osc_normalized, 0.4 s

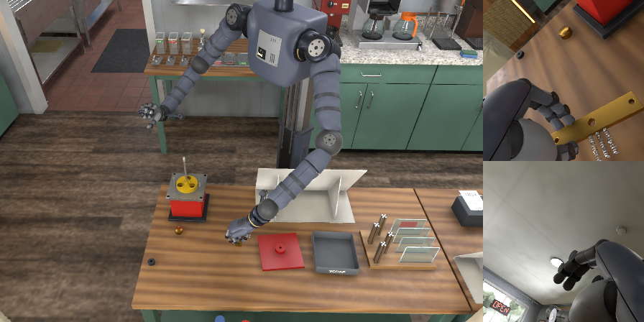R 576 -221 1120, 77 64 -5, 4 4 100, 26, tips 15 26 124, 24 68 125, 7 67 125, -10 40 66, -21 40 59. L 543 318 844, -2 2 -100, -70 71 3, 18, tips 14 -31 124, 24 -64 126, 6 -65 125, -10 -43 56, -22 -42 51. Base. Camera 1130 981 2000, -51 -57 -65, -75 66 1

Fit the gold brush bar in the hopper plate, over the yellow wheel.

[0.026, 0.034, -0.022, -0.032, 0.023, 0.021, 0.44, 0.000, 0.000, 0.000, 0.000, 0.000, 0.000, 0.000, 0.000, 0.000, 0.000, 0.000, 0.000, 0.000, 0.000, 0.000, 0.006, -0.012, 0.063, 0.001, -0.001, 0.021, 0.94, 0.000, 0.000, 0.000, 0.000, 0.000, 0.000, 0.000, 0.000, 0.000, 0.000, 0.000, 0.000, 0.000, 0.000, 0.000, 0.000, 0.000, 0.000]
